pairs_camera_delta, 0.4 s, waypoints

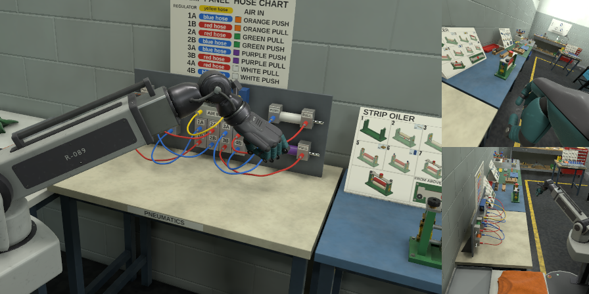R 113 26 1115, 10 74 67, 92 18 -34, 6, tips 17 30 104, 18 65 105, 6 36 87, -8 32 78, -18 32 70. Base. Camera 719, 4 -92 -38

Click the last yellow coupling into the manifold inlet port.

done
